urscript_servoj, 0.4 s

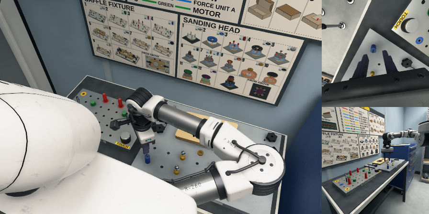R joints 62 102 -85 140 -78 83 -57, 546 52 122, 0 1 -100, 70 71 1, 36. Torso joints 555. Base. Camera 97 -208 887, 62 27 -74, 39 -92 0
servoj([1.0791, 1.7854, -1.4877, 2.4421, -1.3693, 1.4533, -1.0013])
rq_move(171)
set_torso([0.555])
set_base([0.000, 0.000, 0.0000])

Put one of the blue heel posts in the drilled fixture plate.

servoj([1.1023, 1.7569, -1.5695, 2.4609, -1.4519, 1.4244, -1.0115])
